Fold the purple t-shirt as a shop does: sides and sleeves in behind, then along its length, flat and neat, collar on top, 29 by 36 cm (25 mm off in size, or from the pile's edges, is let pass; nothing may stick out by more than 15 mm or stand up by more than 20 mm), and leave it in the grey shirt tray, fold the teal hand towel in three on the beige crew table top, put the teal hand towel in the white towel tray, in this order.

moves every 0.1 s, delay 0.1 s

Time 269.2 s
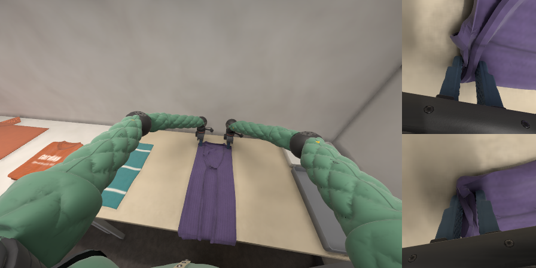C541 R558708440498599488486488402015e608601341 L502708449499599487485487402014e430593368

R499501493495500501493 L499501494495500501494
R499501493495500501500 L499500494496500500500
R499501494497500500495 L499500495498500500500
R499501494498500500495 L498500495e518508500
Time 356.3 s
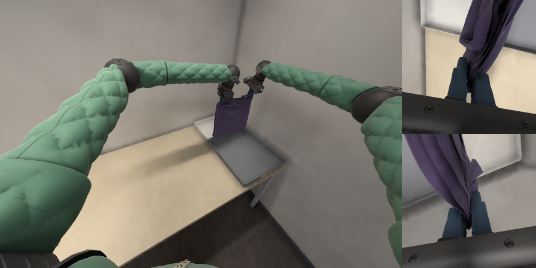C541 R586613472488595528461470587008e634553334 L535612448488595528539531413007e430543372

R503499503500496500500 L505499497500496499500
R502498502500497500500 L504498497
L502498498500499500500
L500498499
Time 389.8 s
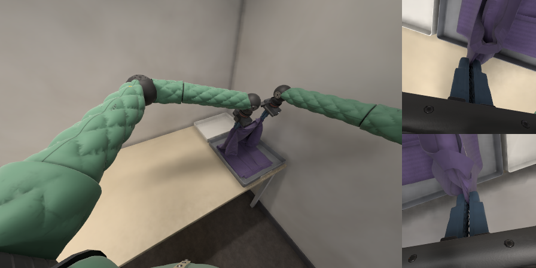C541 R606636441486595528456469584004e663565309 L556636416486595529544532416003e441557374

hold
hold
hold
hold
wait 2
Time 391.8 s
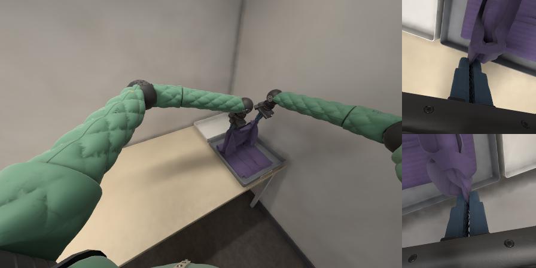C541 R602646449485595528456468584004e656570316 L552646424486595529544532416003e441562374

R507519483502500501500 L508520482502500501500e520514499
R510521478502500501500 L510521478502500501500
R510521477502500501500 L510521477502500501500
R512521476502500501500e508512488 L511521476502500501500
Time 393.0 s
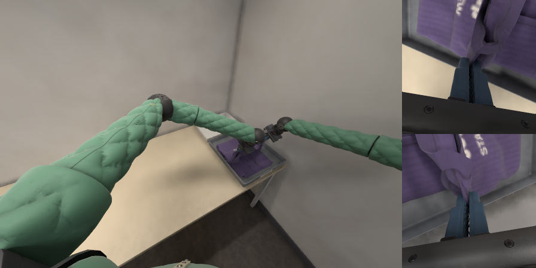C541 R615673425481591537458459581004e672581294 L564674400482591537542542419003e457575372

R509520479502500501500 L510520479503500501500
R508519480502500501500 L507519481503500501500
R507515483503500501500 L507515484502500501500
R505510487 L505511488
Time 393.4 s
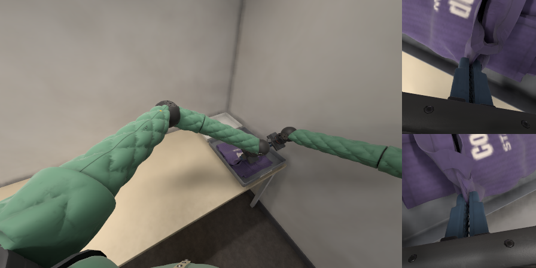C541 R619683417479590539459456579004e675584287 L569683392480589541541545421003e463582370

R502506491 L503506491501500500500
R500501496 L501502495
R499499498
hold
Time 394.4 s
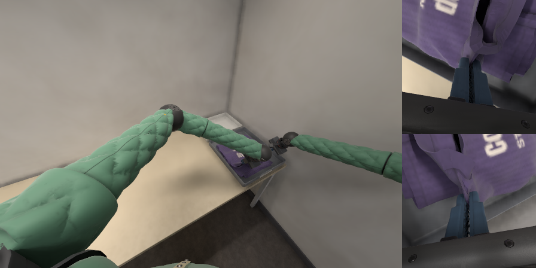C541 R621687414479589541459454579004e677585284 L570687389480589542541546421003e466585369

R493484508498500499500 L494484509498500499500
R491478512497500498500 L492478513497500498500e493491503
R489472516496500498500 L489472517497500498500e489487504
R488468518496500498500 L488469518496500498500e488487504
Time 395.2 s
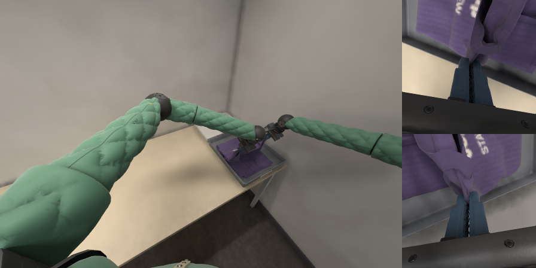C541 R614667426483593533457463582004e672578295 L564667401484593534543537418003e454574372

R488467518497500498500 L489467517497500499500e490490501
R489467516497500498500 L489467516497500499500e492490501
R490465516498500498500 L489466516498500499500e492489501
R490463516498500499500 L488464516498500498500e491488501
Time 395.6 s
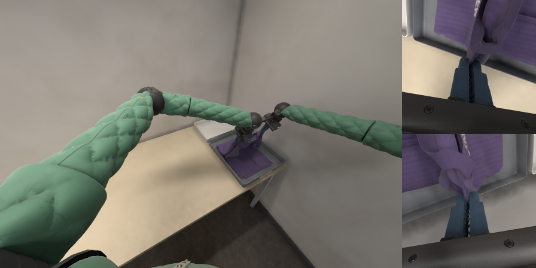C541 R610655434485595529456468584004e667573303 L560655409486595529543533416003e447568373

R490462517497500499500 L489463516497500498500e494487501
R489463517497500498500 L489463517
R489467517498500498500 L489467516497500499500
R489469518498500498500e476491526 L489469517
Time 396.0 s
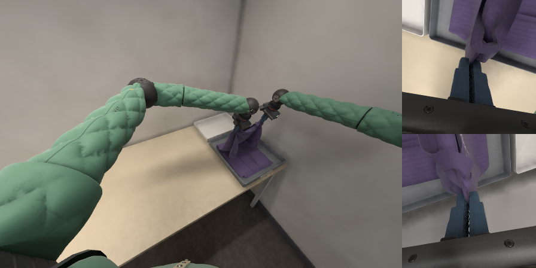C541 R606640441487596525455472585004e662567309 L556640416488596526544529415003e442559374

R489477517498500499500e474493528 L489478517498500499500
R488485517498500499500 L490485519498500499500
R487493518498500498500 L490493521498500499500
R484498520498500498500 L491498523498500498500
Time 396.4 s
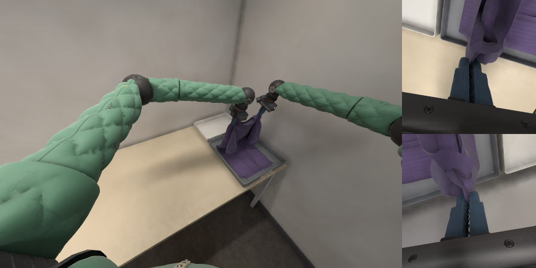C541 R603633449488597522455475586004e656563317 L552633424489597523544525414003e438556374

R483501521498500498500 L490502524498500498500
R483503520498500498500 L490503524498500499500
R485502516498500499500 L491503519498500499500
R489501510499501499500 L494502512
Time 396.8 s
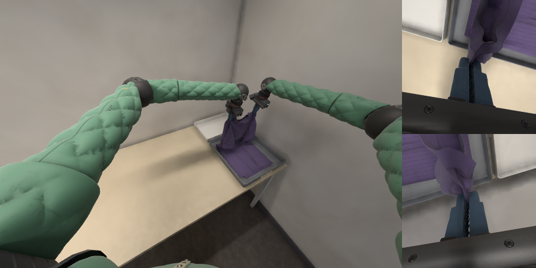C541 R596634458490598518454479586004e646563326 L549634434491598519545522413003e437559373

R494499504 L497500506
hold
hold
hold
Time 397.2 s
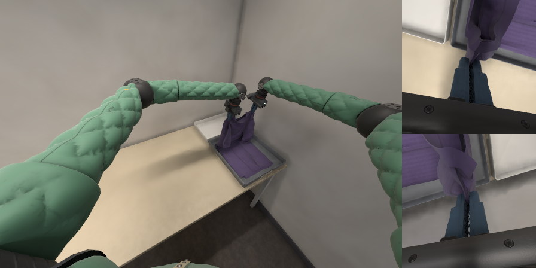C541 R594635459491598518455480587004e642564329 L548635436491598519545521413003e438560373

hold
hold
R498499500 L497499500
R498499500 Le510505500
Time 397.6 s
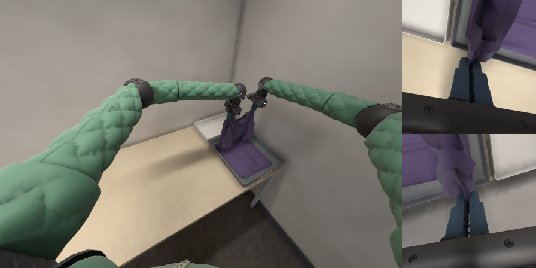C541 R594635460491598518455480587004e641564329 L548635437491598519545521413003e438560373

Re485505511
R498497499
hold
hold
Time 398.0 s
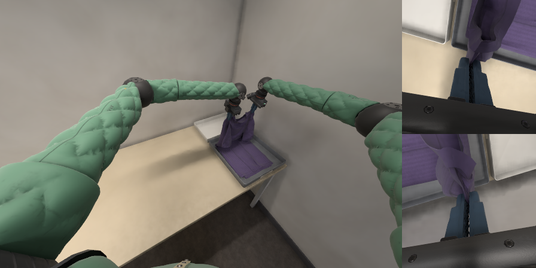C541 R594635460491598518455480587004e641563329 L548635437491598519545521413003e438559373

hold
hold
hold
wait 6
R499494498 L498494498
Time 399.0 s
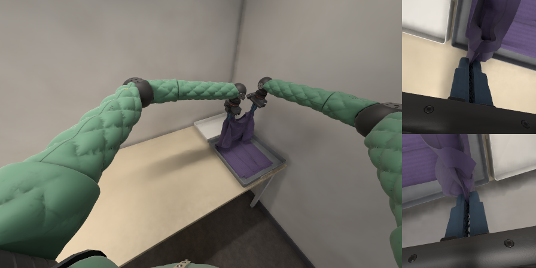C541 R594635460491598518455480587004e641563330 L548635437491598519545521413003e438559373

R500489498 L498489497
R501482497 L499483496
R502479496 L499481494
R503481496501500501500 L499481493501500500500
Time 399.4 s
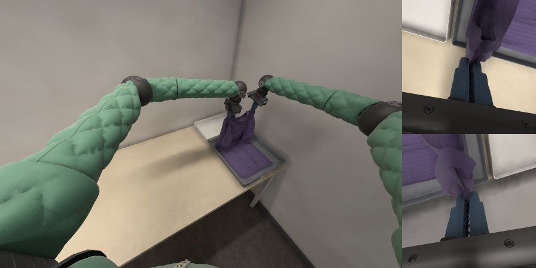C541 R595631460491598518455480587004e642562329 L548631436491598519545521413003e437557373

R503486495 L500485492
R505493490502500501500 L503493489501500501500
R507499486 L505500484501500501500e512501500
R512504480502500501500e510505492 L508504479502500501500e513504500
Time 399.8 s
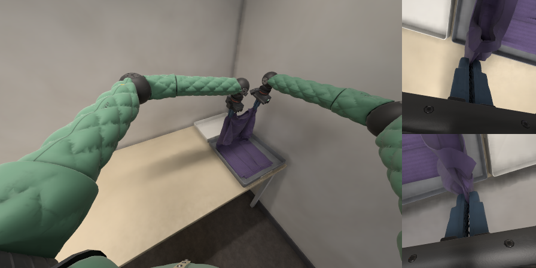C541 R597626457490597520455477586004e646560326 L549627432490597520544523413003e436555373

R512506477 L510505476502500501500e514507500
R513507474502500501500e515507486 L511509473502499501500
R511515473502500501500e514514486 L511516472502500501500
R510513477502500501500e511511488 L511514477502500501500
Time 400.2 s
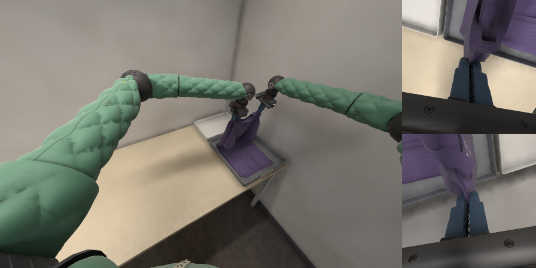C541 R602629448489597523455475586004e654561318 L553629423489597523545526414003e438553373

R507518481501499501500e506516492 L507518482e516518501
R502515492e497514502 L503515493e513519500
R496511501e490512509 L499512502
R492507506e485509515 L496506509
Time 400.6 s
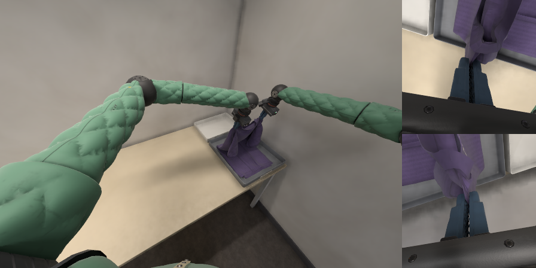C541 R604637443487596524455472585004e660565312 L556637418488596525544528415003e441557374

R490504507e484506516 L495504510501500500500
R489501509 L495502511
R490498511501500500500 L495499512
R490498513 L493497515
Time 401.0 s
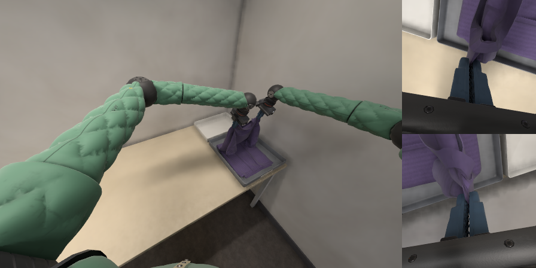C541 R601639446487596524455473585004e657565315 L555639422488596525544528415003e441558373

R488499514501500500500 L492498517501500500500
R488499514501501500500 L492499517
R489498513502501500500 L493499515501500500500
R491497510 L494498511
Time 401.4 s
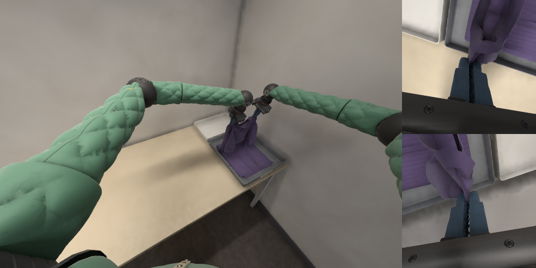C541 R597639453487596525456472585004e652566320 L552639430488596526544529415003e441559373

R494497506 L495498507501500501500
R496497502
L498498500501500500500
hold
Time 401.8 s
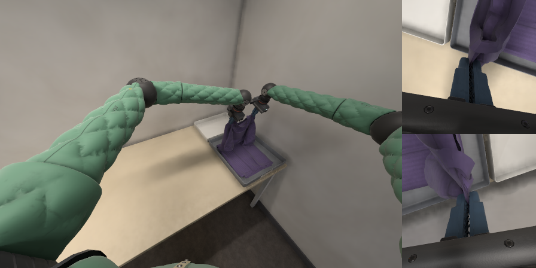C541 R596639455487596526456471585004e650566322 L551639432487595527544530415003e441559373

L499498499
Le512503500
hold
hold
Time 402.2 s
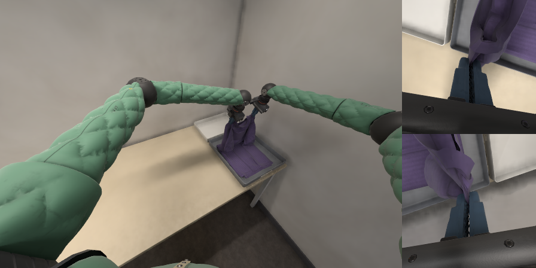C541 R595639455487596526456471585004e649567323 L551639433487595527544530415003e441559373

hold
hold
hold
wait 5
R497493502501500501500 L497498502
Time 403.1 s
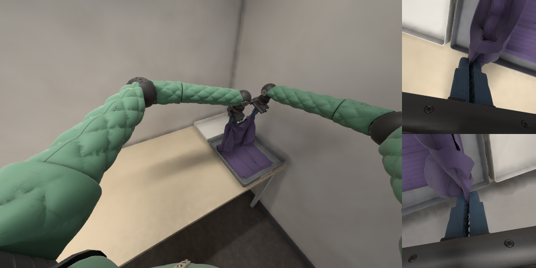C541 R595640455487596526456471585004e649567323 L551640433487595527544530415003e441559373

R495490505502500501500 L495498505501500501500
R493490510503500501500 L493498509502500501500
R491494513503500501500 L493499510503500501500
R491497514 L492500511503500501500
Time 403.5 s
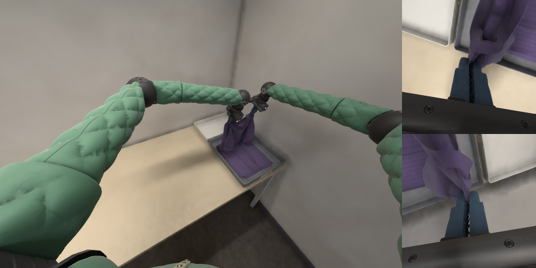C541 R594637459485595529456468584004e648566324 L549639436486595529544532416003e441559373

R491498513502500501500 L493501509
R494501508 L495503506
R497505503 L497506503501500500500
R499509499 L499510500
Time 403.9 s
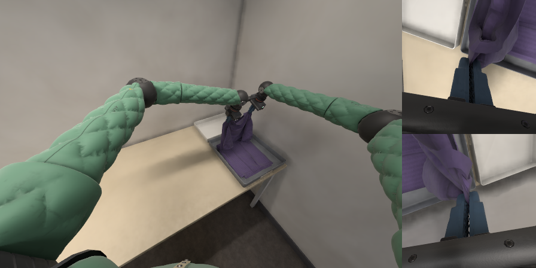C541 R591638463484594531457466583004e645568326 L548641439485594531543534417003e441559373

R500512496 L500512497
R500512495e489509508 L500511496
R500509496e489510507 L500507497
R500503497e489508508 L499503498
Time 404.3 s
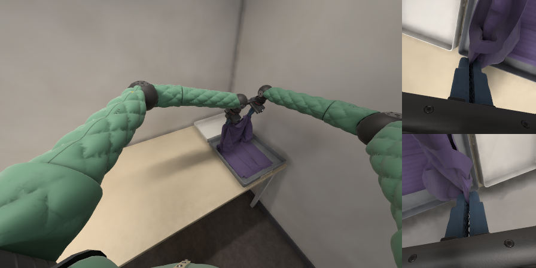C541 R592643463484594531457465583004e644569326 L548646439485594531543535417003e441562373

Re488509509
hold
hold
hold
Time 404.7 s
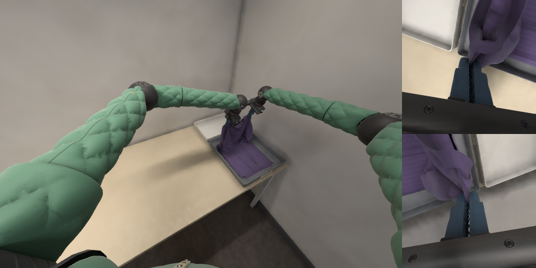C541 R592644462484594531457465583004e645570326 L548647439485594531543535417003e441563373

hold
hold
R499497498 L500498498
hold
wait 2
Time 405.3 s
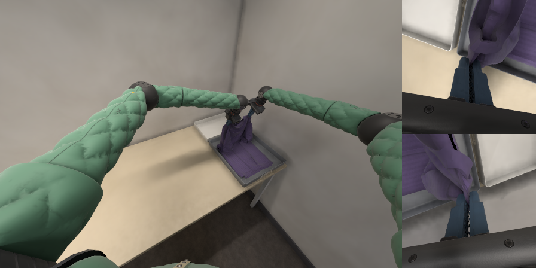C541 R592644462484594531457465583004e645570326 L548647439485594531543535417003e442563373

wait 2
R501498494 L500500495
R505499489 L503501490
R509499481 L506503483e514507500
R512499476 L509505478e516507500
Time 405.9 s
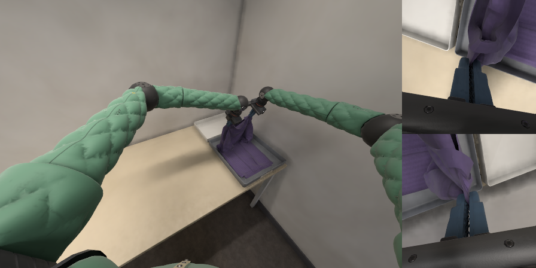C541 R594644459484594531457465583004e647570324 L549648436485594531543535417003e442563373

R513499474 L510506476
R513500475 L510507476
R512502476e509504491 L508508477
R511503478 L507509478
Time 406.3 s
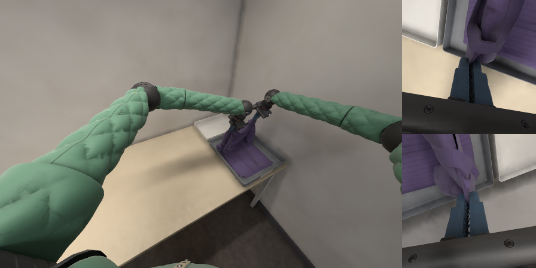C541 R599645450484594531457465583004e655570317 L553650427485594532543535417003e443563373

R510503479 L507508479501500501500
R511506478501500501500 L508509478
R511506478502499501500 L509509478502500501500
R511507479502499501500 L508509480
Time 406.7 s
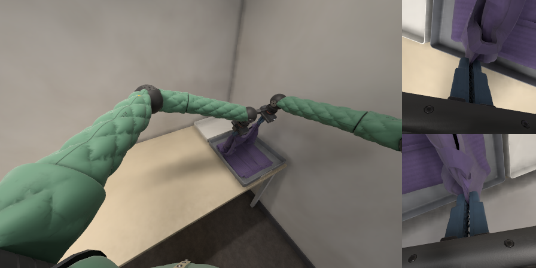C541 R604647441484593532457464583004e662570309 L557655419484593533543536417003e446566373

R510508480 L508510480501500501500e517509498
R509509481501500501500 L506511482501500501500
R509509482502500501500 L506511482502500501500
R510511482 L506512482
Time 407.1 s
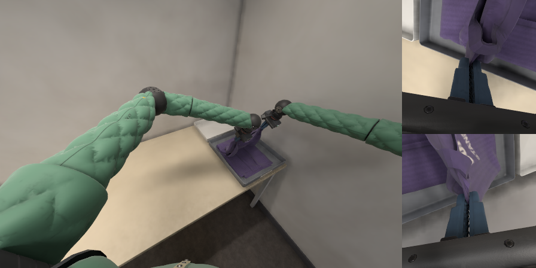C541 R608652433482592534457462582004e668572302 L560660412483592534542538418003e450568373

R509511482502500501500 L506511483502500501500
R508512483e504506493 L505512484502500501500
R509515482502500501500 L506514482502500501500
R509518482502500501500 L507516480502500501500
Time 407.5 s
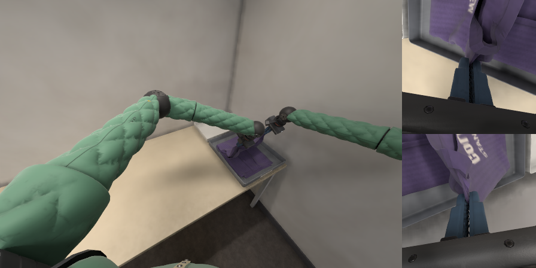C541 R612657427481591536457459581004e673574295 L563666405482591537542541419003e453571373

R510520481502500501500 L508516480502500501500e521513496
R508521482502500501500 L508517481502500501500
R507516486 L506513485502500500500
R503511491501500500500 L504509489501500500500
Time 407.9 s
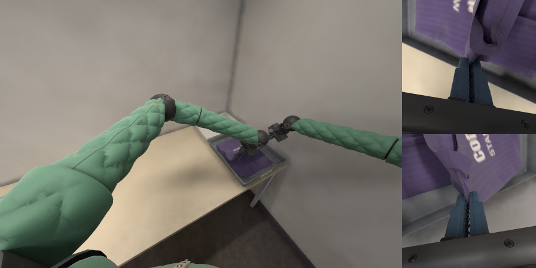C541 R617666420480590539458456580004e676576288 L566673398480590539541544420003e459574372

R500505495501500500500 L500503494
hold
hold
hold
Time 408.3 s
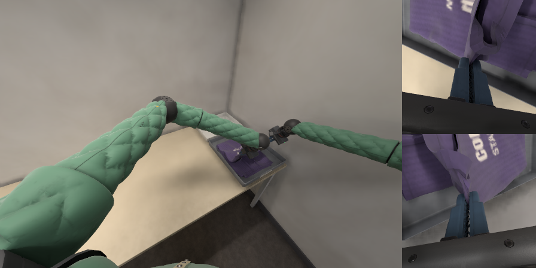C541 R617669418480590539458456579004e677578286 L567675396480590540541544420003e460576371

hold
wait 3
L499499499
R499498498 L499499499501500500500
R500500496 L500499496
